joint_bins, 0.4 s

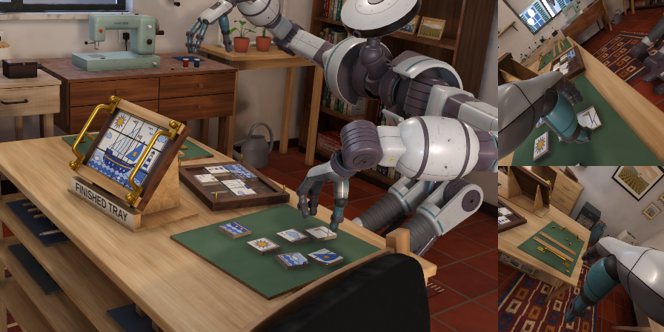R joints 13 91 58 123 96 -85 24, 560 -430 294, 0 0 -100, 98 21 0, 119, tips 21 -14 152, 30 130 154, 6 130 155. L joints 134 90 -96 102 126 -77 -71, 578 513 58, 1 -2 -100, -20 98 -3, 68, tips 22 -14 153, 30 -102 155, 6 -102 154. Torso joints 277. Base. Camera 1341 1846 693, -37 -87 -32, -93 36 8

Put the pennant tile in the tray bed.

128 128 128 128 128 128 128 255 128 128 128 128 128 128 128 128 128 121 128 126 128 128 135 122 146 128 128 128 128 128 128 128 128 128 128 128 128 128
